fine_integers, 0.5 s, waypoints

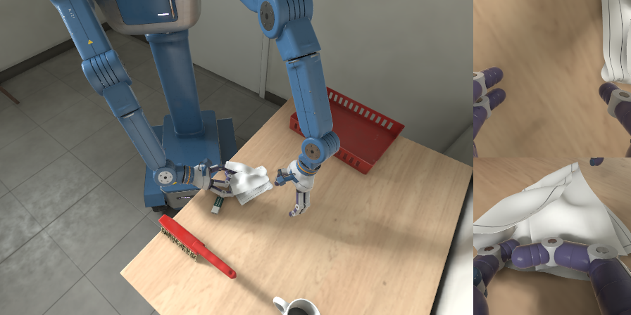R 500 194 17, 0 92 -40, 99 5 12, 31, tips 0 -40 146, 12 -20 112, -12 37 147. L 611 345 61, 3 -24 -97, -96 -27 4, 93, tips 0 56 145, 12 -55 146, -12 -55 146. Camera 997 153 799, -60 6 -80, 13 99 -2
50023,19379,1666,-14172,-16178,-10655,3118,0,-3974,14561,1152,-1994,11166,-1151,3701,14662,61079,34541,6094,23605,-17701,2527,9321,0,5556,14528,1152,-5491,14647,-1152,-5459,14644

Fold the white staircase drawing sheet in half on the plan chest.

49931,19352,1243,-14281,-16091,-10471,3138,0,-3945,14561,1151,-2010,11139,-1151,3847,14727,62280,32597,4043,23904,-17484,2599,9398,0,5637,14509,1152,-5524,14643,-1151,-5493,14700
